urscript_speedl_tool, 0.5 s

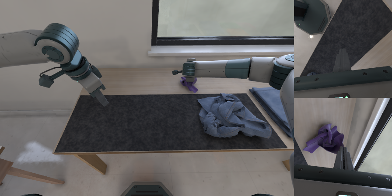R 306 514 693, 36 58 73, -1 -78 62, 2. L -175 389 316, 12 99 12, -71 0 71, 0. Base. Head 0 49. Camera 649, 0 75 66, 100 0 0

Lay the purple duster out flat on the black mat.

speedl(in_tool([-0.013, 0.052, -0.082, 0.27, 0.20, -0.10]), a=5) # right
rq_move(255) # right
speedl(in_tool([0.000, 0.000, 0.000, 0.00, 0.00, 0.00]), a=5) # left
rq_move(255) # left
set_base([0.000, 0.000, 0.000])
set_head([0.00, 0.00])
